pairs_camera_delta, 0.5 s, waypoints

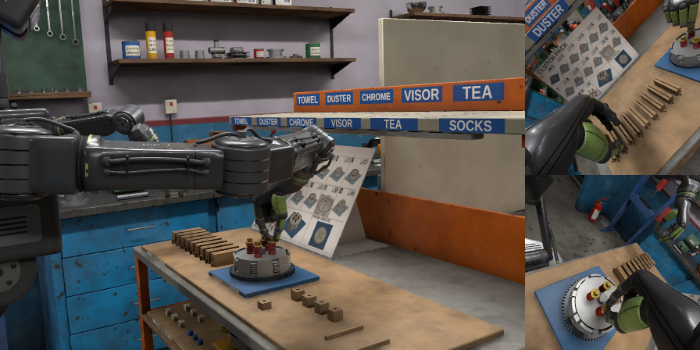R 20 130 1167, 5 99 14, -83 -4 55, 0, tips 14 37 124, 18 56 125, 7 44 67, -10 40 60, -21 40 53. L -231 46 1417, 4 99 12, -97 6 -25, 21, tips 15 -29 125, 24 -65 126, 6 -64 125, -10 -41 66, -21 -39 59. Base. Camera 398, -5 -99 -14

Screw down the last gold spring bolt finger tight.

R: position x=+1 y=+1 z=-1 rotation rx=+2.3 ry=+50.6 rz=+6.8 thumb thumb_x=+4 thumb_y=+18 thumb_z=-6 index index_x=+2 index_y=-15 index_z=-6 middle middle_x=+0 middle_y=+1 middle_z=-4 ring ring_x=+0 ring_y=+1 ring_z=-2 little little_x=+0 little_y=+1 little_z=-2 | L: position x=+0 y=+0 z=-1 thumb thumb_x=+0 thumb_y=+0 thumb_z=+0 index index_x=+0 index_y=+1 index_z=+0 middle middle_x=+0 middle_y=+0 middle_z=+0 ring ring_x=+0 ring_y=+0 ring_z=+0 little little_x=+0 little_y=+0 little_z=+0 | base forward=+0 left=+0 turn_left=+0.0
